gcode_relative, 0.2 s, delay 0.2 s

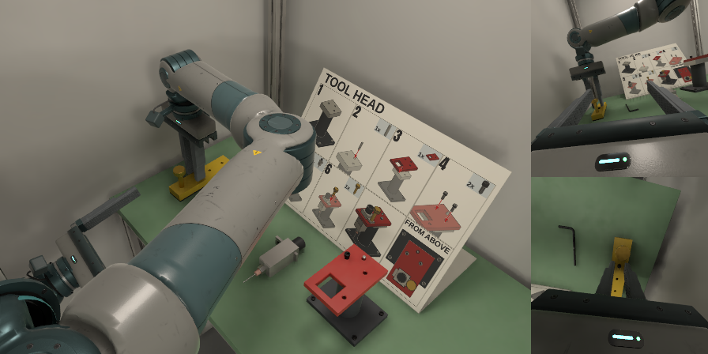R 611 153 42, 0 0 -100, 17 99 0, 22. L 422 88 98, 93 -28 23, -27 -96 -9, 128. Base. Camera 58 -461 788, 58 44 -69, 60 -80 0

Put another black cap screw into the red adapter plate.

T1 G91 G1 X-0.6 Y-0.5 Z-0.2
